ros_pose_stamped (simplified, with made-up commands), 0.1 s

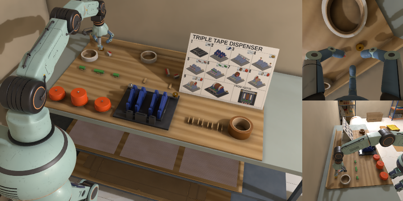R 709 73 69, 15 2 -99, 96 26 15, 44, tips 0 -30 132, 25 15 133, -26 15 133. Base. Camera -607 -635 1035, 69 21 -69, 32 -95 3
pose: {position: {x: 0.7087, y: 0.0725, z: 0.0689}, orientation: {x: 0.608, y: 0.791, z: 0.051, w: 0.054}}
gripper: {position: 0.0440}
thumb: {thumb_x: 0.0000, thumb_y: -0.0302, thumb_z: 0.1324}
index: {index_x: 0.0255, index_y: 0.0148, index_z: 0.1331}
middle: {middle_x: -0.0261, middle_y: 0.0152, middle_z: 0.1329}
base: {forward: 0.0000, left: 0.0000, turn_left: 0.000}

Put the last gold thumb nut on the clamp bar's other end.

pose: {position: {x: 0.7251, y: 0.0843, z: 0.0519}, orientation: {x: 0.607, y: 0.790, z: 0.062, w: 0.066}}
gripper: {position: 0.0439}
thumb: {thumb_x: 0.0000, thumb_y: -0.0298, thumb_z: 0.1333}
index: {index_x: 0.0263, index_y: 0.0152, index_z: 0.1332}
middle: {middle_x: -0.0263, middle_y: 0.0152, middle_z: 0.1328}
